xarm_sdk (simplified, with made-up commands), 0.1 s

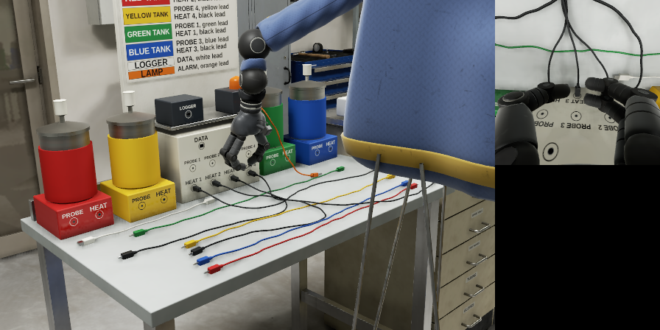R 786 -345 90, 20 -6 -98, 19 98 -2, 22, tips 0 -23 159, 15 21 160, -15 22 161. Base. Camera -270 896 575, 62 -73 -28, -77 -64 -3
arm.set_servo_cartesian([786.3, -344.9, 90.3, -179.0, 12.1, 169.6])
arm.set_gripper_position(124)
arm.move_thumb(0.0, -23.3, 159.0)
arm.move_index(15.2, 21.3, 160.0)
arm.move_middle(-15.2, 21.8, 160.6)
base.move(0.0, 0.0, 0.0)

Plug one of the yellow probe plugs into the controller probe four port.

arm.set_servo_cartesian([745.6, -347.3, 121.7, -178.9, 11.4, 164.1])
arm.set_gripper_position(126)
arm.move_thumb(0.0, -23.0, 159.0)
arm.move_index(15.2, 21.5, 160.5)
arm.move_middle(-15.2, 21.9, 161.0)
